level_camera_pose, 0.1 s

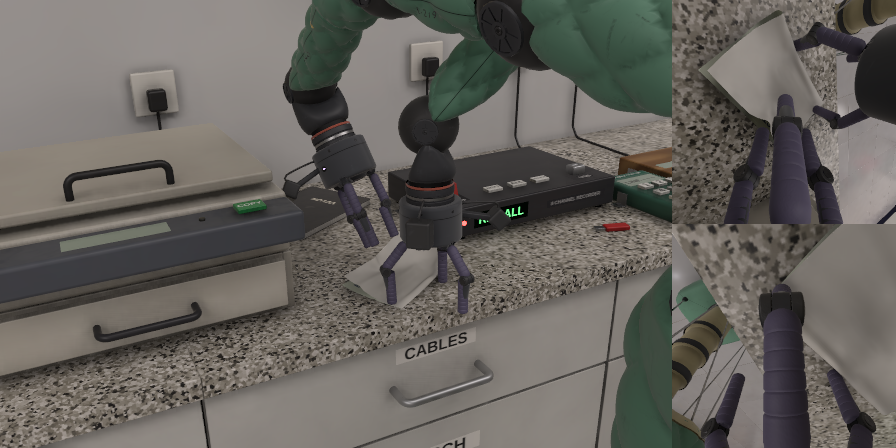R 114 452 821, 2 100 -4, -60 5 80, 100. L 43 388 903, 37 86 -36, 61 -51 -60, 36. Camera 454, -2 38 93, 100 4 0
R529613455502600496440505580100 L511597476537586464561449440036

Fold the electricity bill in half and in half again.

R529613455503600496440505580100
